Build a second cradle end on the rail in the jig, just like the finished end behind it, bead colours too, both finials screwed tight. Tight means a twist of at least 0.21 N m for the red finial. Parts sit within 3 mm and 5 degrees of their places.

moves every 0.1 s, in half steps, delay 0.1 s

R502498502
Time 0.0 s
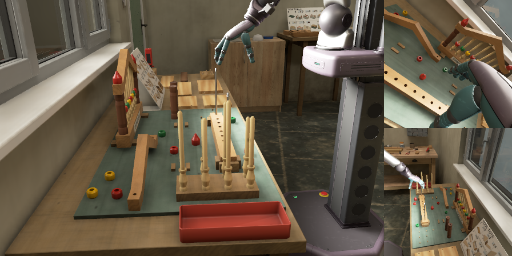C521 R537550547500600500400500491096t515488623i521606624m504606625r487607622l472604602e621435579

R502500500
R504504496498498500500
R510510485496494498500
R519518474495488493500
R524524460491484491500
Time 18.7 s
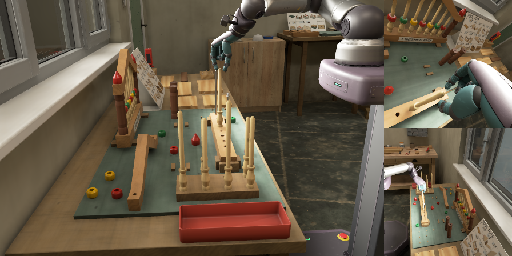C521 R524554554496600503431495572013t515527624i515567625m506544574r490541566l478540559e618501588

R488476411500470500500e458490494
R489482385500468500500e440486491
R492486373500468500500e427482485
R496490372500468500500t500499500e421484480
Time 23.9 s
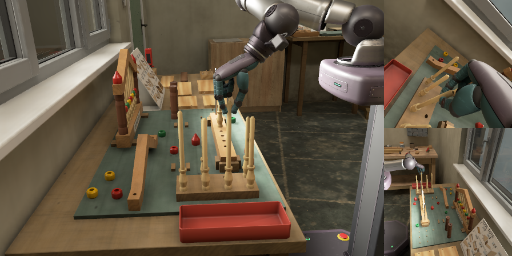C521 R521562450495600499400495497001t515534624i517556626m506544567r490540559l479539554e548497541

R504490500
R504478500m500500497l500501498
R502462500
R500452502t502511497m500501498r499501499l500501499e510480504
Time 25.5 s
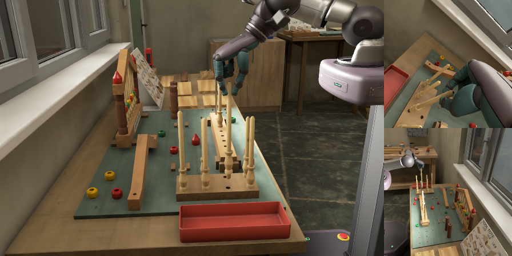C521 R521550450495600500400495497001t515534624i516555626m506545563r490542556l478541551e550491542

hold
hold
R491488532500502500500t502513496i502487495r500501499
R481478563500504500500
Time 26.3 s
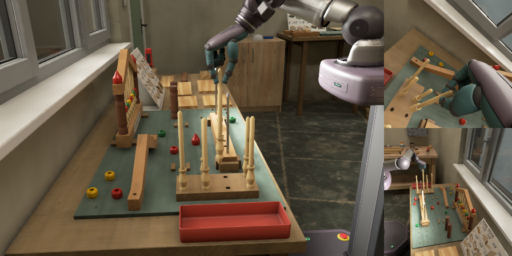C521 R516546467495600500400495504001t515534624i516555626m506545563r490543556l478541551e559491554

R490482632500526500500e582504578
R492490632502528500500e583506572
R494496632502528500500e583510564
R498502630502530500500e583510558
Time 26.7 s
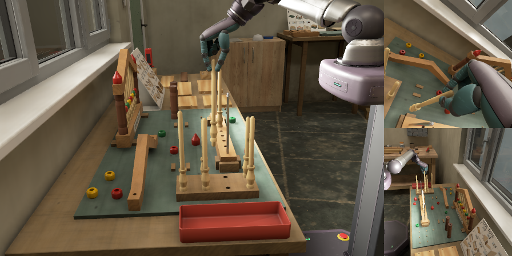C521 R513543490495600501402495519001t516534624i516555626m506545563r490543556l478541551e573492569

R510506633500532500500e591514556
R520508635500532500500e600512553
R532508636500532500500e606516549
R538508632502532500500e606516543
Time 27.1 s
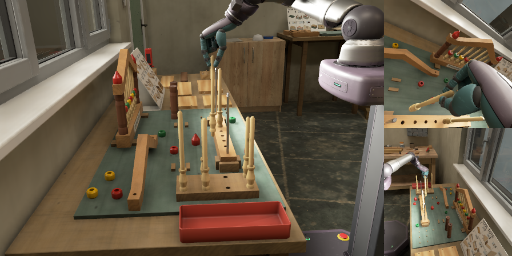C521 R515544513495600501407495537001t516534624i516555626m506545563r490543556l478541551e589494579

R542508624502532500500e604514535
R543508616502530500500e601512527
R534514590502522500500e579514520
R523520559500514500500
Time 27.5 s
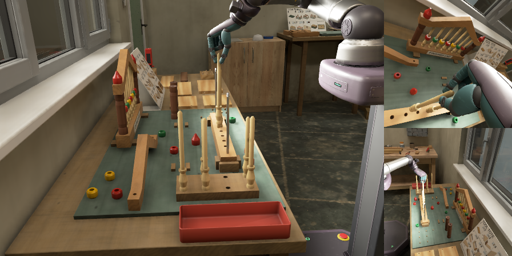C521 R521546535495600503416495553001t516534624i516555626m506545563r490543556l478541551e607497585

R513518529
hold
R502502502502500500500
hold
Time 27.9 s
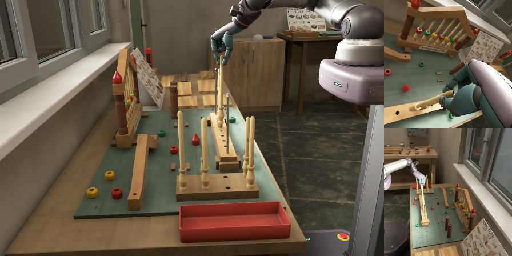C521 R524548541496600503418495557001t516534624i516555626m506545563r490543556l478541551e614499587

hold
hold
hold
R502498496
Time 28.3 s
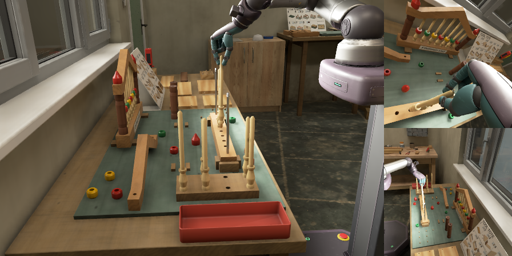C521 R523549541496600503418494557001t516534624i516555626m506545563r490543556l478541551e614499587

Rt501513495
R500498496
hold
hold
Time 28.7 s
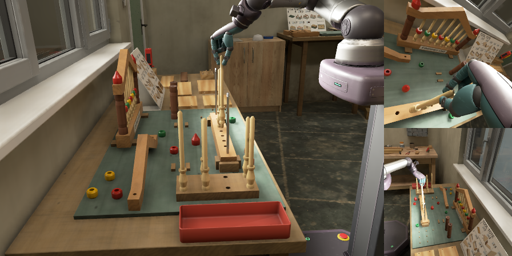C521 R523548540495600503418494557001t515534624i516555626m506545563r490543556l478541551e614499587

hold
R500500502
R498504506
R498510508
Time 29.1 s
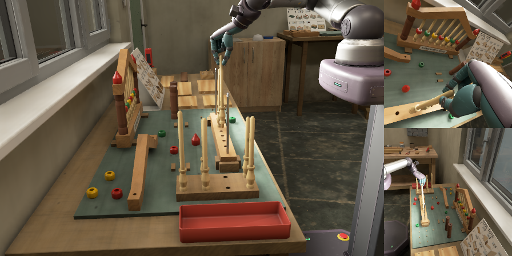C521 R523548540496600503418494557001t515534624i516555626m506545563r490543556l478541551e614499587

R498518506
R500524502
R500528498
R500528496
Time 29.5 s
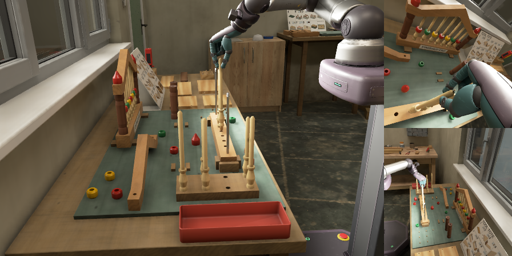C521 R523552542496600503418494557001t515534624i516555626m506545563r490543556l478541551e614500587

R500528496e496520506
R502518498e498516504
R502510498
hold
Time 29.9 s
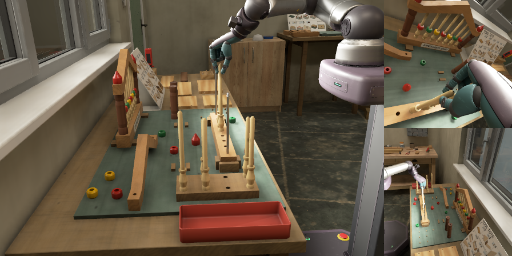C521 R522556541495600503418494557001t515534624i516555626m506545563r490543556l478541551e613503588

hold
hold
Rt501510497i502490496
Rt500503499i500497499
Rt500499500i500501500
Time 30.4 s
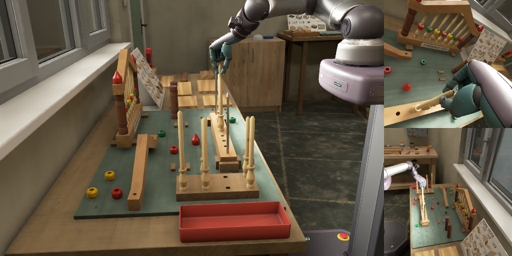C521 R522557541496600503418494557001t515534624i516555626m506545563r490543556l478541551e613503588

Rt500497500i499503500
Rt500495500i499505500
Rt500491500i499511499m500499505r500500503l500500503
Rt500496501i499509500m500499504r500499504l500499503
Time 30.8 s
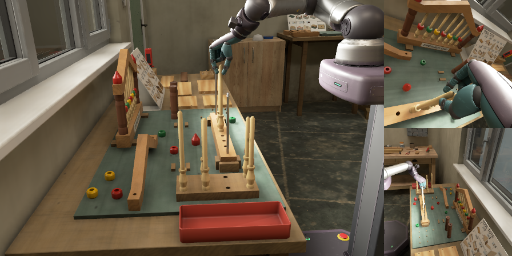C521 R522556541496600503418494557006t515531624i516558626m506545563r490543556l478541551e613503588

Rt500499500m500499507r500498507l501498506
Ri500501500m500500504r500499504l500499503
Rt500501500m500501504r500501504l500500503
R502496500m500501503r500500502l500500502
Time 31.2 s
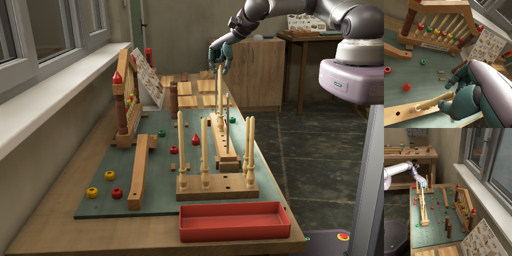C521 R522556541496600503418494557013t515527624i515567625m506544570r490541562l478540556e613503588

R500482500m500500502r500500502
R498464500m500500502
R496444496m500500502r500499501l501500501
R493436484500498500500r500499501
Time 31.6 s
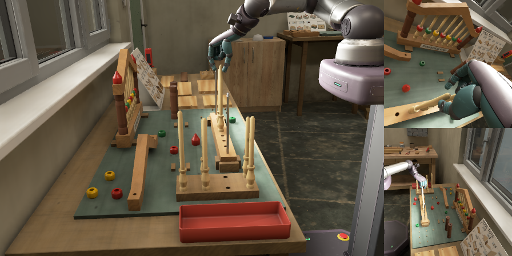C521 R522553541495600503418494557013t515527624i515567625m506544572r490541565l478540558e613502587

R482452449500494500500m500499501e455472486
R470476413500490500500r500500501l500499501e415478478
R463496384500488500500e387482469
R462502376500488500500t500499500e378482458
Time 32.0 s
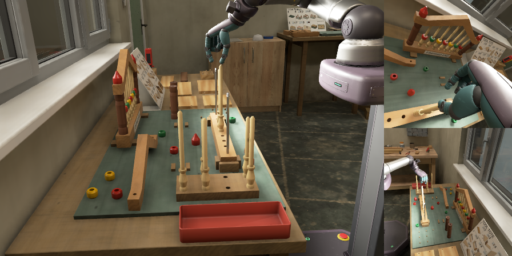C521 R518546532495600503416494554013t515527624i515567625m507543574r490540566l479539559e607497585

R460504376500488500500e378484450
R458504380500488500500i500501500e383486442
R456506380500488500500t500499500e385490435
R458508378500486500500t500499500e391494431
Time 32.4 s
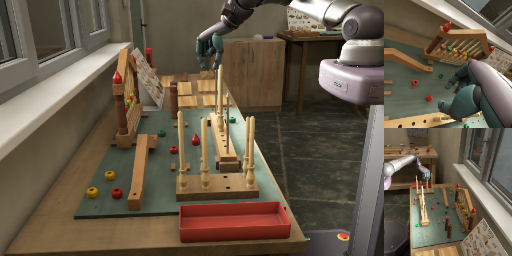C521 R512546513495600503412495548014t515527625i515567625m507543574r490540566l479539560e586494577

R458510376500486502500i500501500e395496423
R456512378500484502500t500499500e402502419
R456512376500486502500t500499500e406506414
R460514374498486500500t500499500i499501500e412512410
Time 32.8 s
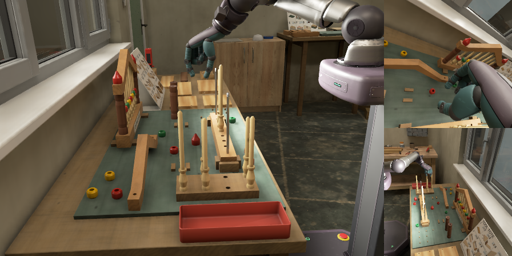C521 R503548489495600503408494540015t515526625i515568625m507543574r490540566l479539560e567493564

R464516372498486500500e420512406
R466518376500486500500i500501500e428514405
R468518380500486502500e436516405
R469516386500486502500e446518411
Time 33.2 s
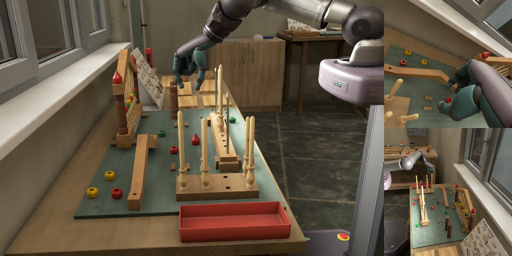C521 R496552468495600502405495532016t515525624i515569625m507543574r490540566l479539560e552495547

R477512401498486502500
R484506421498488502500
R492502454
R499500480500496500500
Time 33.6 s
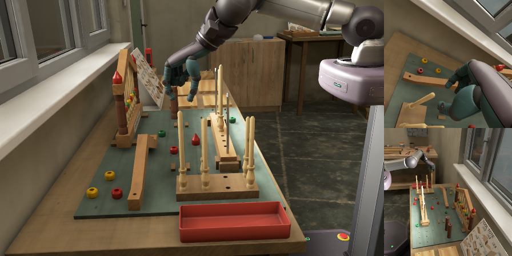C521 R492554451495600501403495524016t515525624i515569625m507543574r490540566l479539560e544497533

hold
R502498502
hold
R500500502
R500516502
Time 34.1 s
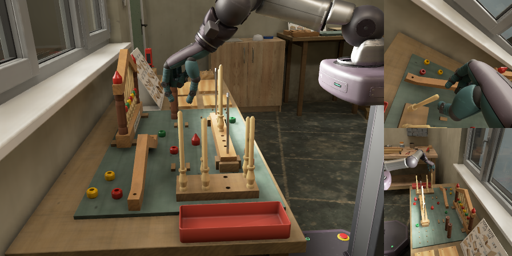C521 R491554449495600501403495523016t515525624i515569625m507543574r490540566l479539560e543497531

R498536502
R498550502
R498554502e492532502
R500546502e492532500
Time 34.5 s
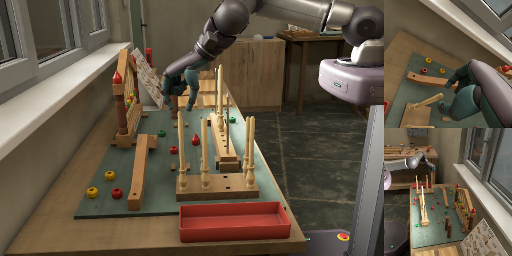C521 R491559449495600501403495523016t515525624i515569625m507543574r490540566l479539560e543499530

R502538502
R502522502
hold
hold
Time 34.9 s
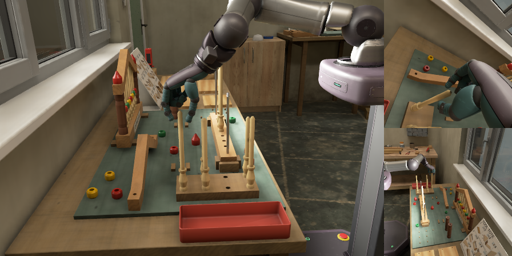C521 R490566449495600501403495523016t515525624i515569625m507543574r490540566l479539560e542504530

Rt501506500i500496500
hold
Rt500505500i500496500
Rt500504500i500496500
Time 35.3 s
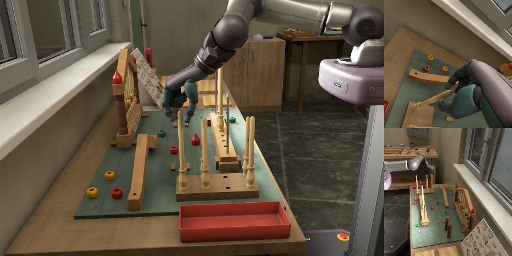C521 R490567449495600501403495523010t515530625i515566625m507543574r490540566l479539560e542504530

Rt500504500i500496500
Rt500504500i500496500
Rt499505500i500495500
Rt499505500i500495500
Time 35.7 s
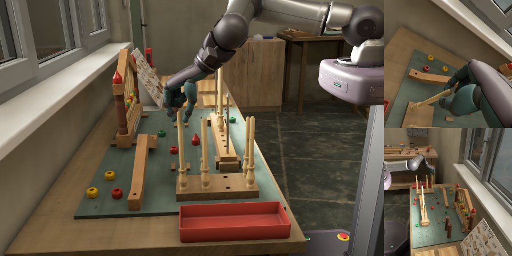C521 R490567449495600501403495523003t515534625i516561625m507543574r490540566l479539560e542504530

Rt500505500i501495500
Rt501503499i501497499
Rt501507497i501493497m500500498r500500498l500501498
Rt501511496i501489496m500500497r500500497l501500497
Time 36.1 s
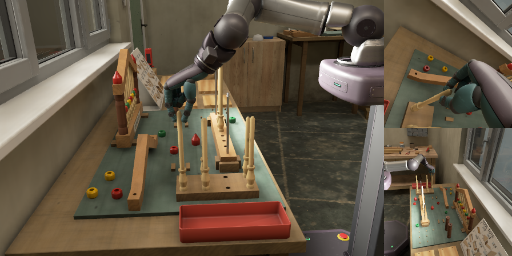C521 R490566449495600501403495523000t515536625i516559626m507543574r490540566l479539560e542504530

Rt501511496m500500497l501501497
Rm500500497r500500497l501501497
Rm500500497r500500497
Rm500500497l500500498
Rm500500497r500500497l500500498
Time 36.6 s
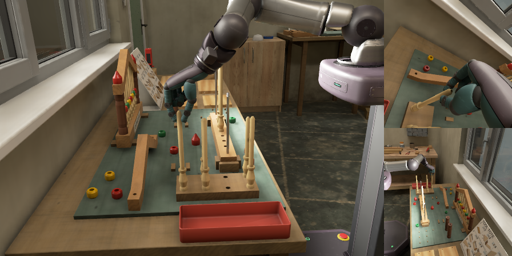C521 R490567449495600501403495523000t515537624i516559625m507544569r490540562l479540556e542504530

hold
Rm500500497r500501497l500501498
R502488500
R500476500m500500497r500501498l500501498
R500460500
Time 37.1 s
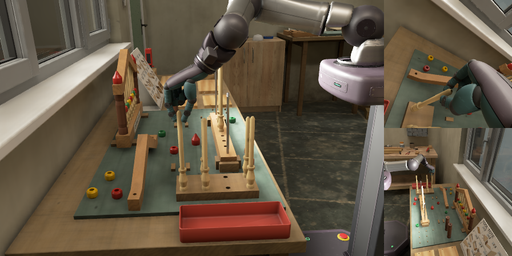C521 R490566449495600501403495523000t515537624i516559625m507544565r490541558l478541553e542504530

R500450500
R502446500m500501499r499501499
R502448500
R502464500
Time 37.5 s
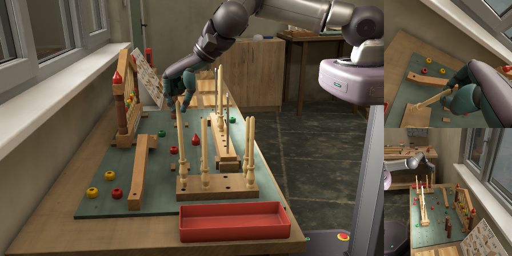C521 R490560449495600501403495523000t515537624i516559625m507544563r490541557l478541551e543499530

hold
hold
R502498502
hold
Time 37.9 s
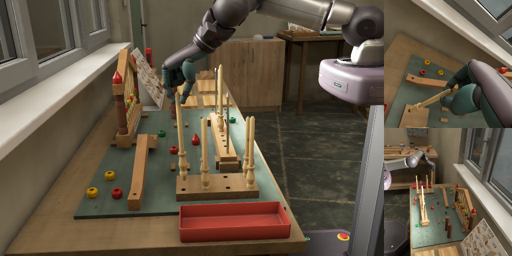C521 R490555449495600501403495523000t515537624i516559625m507545563r490542556l478541551e543497530

hold
hold
R502498504
hold
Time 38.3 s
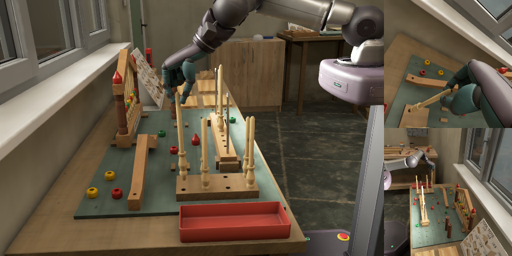C521 R490555449495600501403495523000t515537624i516559625m507545563r490542556l478541551e543497530

hold
hold
R503484532500510502500t502512496i502488496r500501499e507500518
R505472564500520502500t502513496i502487495
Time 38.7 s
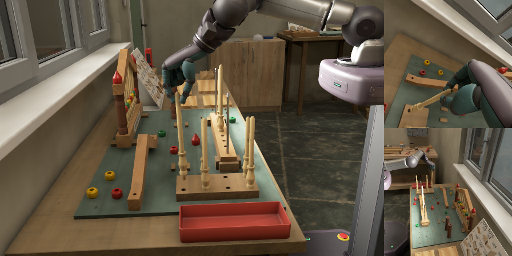C521 R490555449495600501403495523000t515537624i516559625m507545563r490542556l478541551e543497530

R515462599500530502500
R529464615500534502500e541474570
R542470622500536502500e547478576
R550476622500536500500e551484576
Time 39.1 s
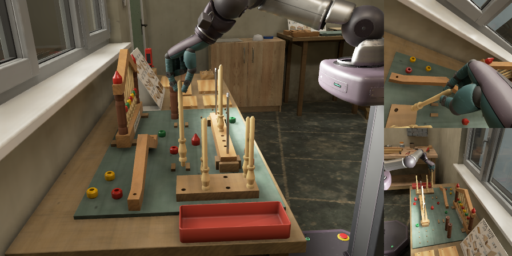C521 R492549463494600502407493537000t515537624i516558625m507545563r490543556l478541551e548494539

R554486621500536500500
R557492619500534500500
R561498619500532500500e577458568
R565498619502532500500e585454566
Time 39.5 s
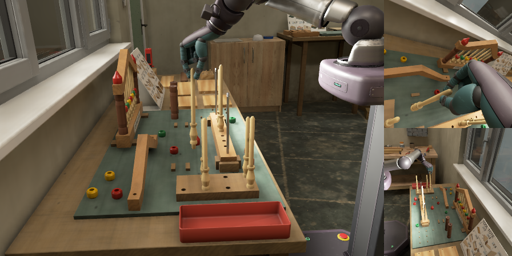C521 R501547484493600503417493556000t515537624i516558625m507545563r490543556l478541551e558491553

R567502617502530500500
R567504613502530500500
R565508613500528500500
R563510613500528500500e589502562
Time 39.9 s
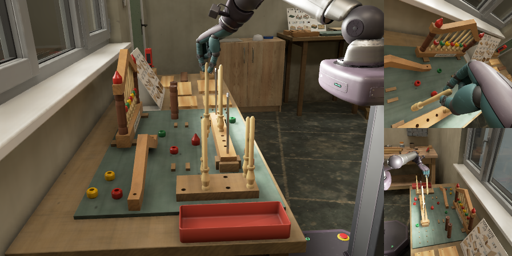C521 R512547504493600504429492570000t515537624i516558625m507545563r490543556l478541551e573485564

R559510611500528500500e587508556
R551512602502526498500e580510548
R537520576502522498500
R522526547502516500500
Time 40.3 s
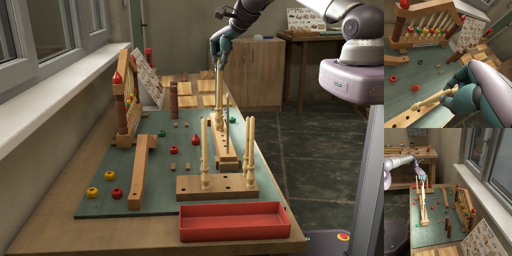C521 R521548522494600505440492580000t515537624i516558625m507545563r490543556l478541551e588485575

R509522520500510500500
R504512508
hold
hold
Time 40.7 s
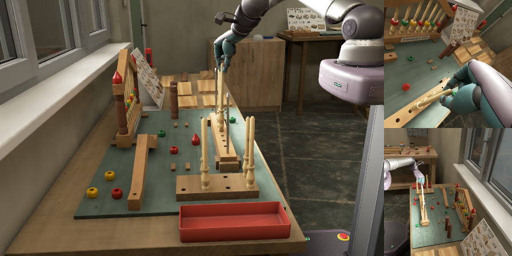C521 R524553530495600506448492585000t515537624i516558625m507545563r490543556l478541551e592487577

R502498498502500500500
hold
hold
R506504494
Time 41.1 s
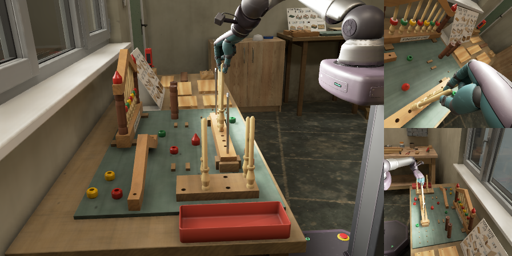C521 R524553530495600506448492585000t515537624i516558625m507545563r490543556l478541551e592487577

R510510492
R510516490
R506522494
R502526496
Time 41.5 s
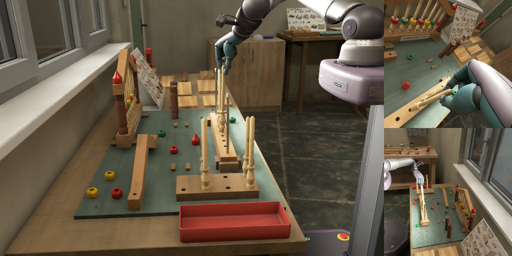C521 R525554529495600507448492585000t515537624i516558625m507545563r490543556l478541551e591487577

R500530498
R500530500
R502530500
R502522500e494516506
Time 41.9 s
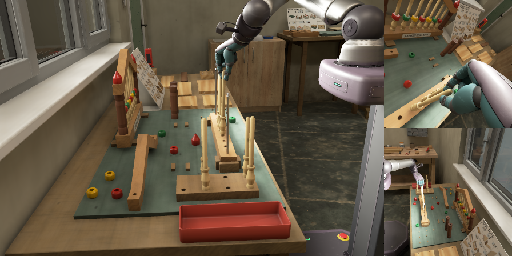C521 R525559529495600507448492585000t515537624i516558625m507545563r490543556l478541551e589489576

hold
hold
hold
Rt502510497i502491497
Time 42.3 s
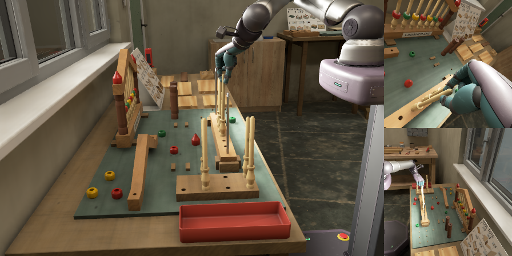C521 R525562529495600507448492585000t515537624i516558625m507545563r490543556l478541551e588490577

Rt501503499i501497499
Rt500499500i500501500
Rt499497500i499503500
Rt500495500i499505500
Rt500491500i499508500m500499505r500498504l500499502
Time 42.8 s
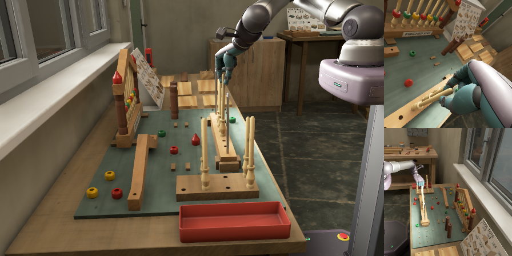C521 R525562529495600507448492585003t515535624i516560625m507545563r490543556l478541551e588491577

Rt500493500i499505500m500499504r500499504l501498505
Rt500496500i500502500m499499508r500498507l500499504
hold
Rm500501504r500499505l500500502
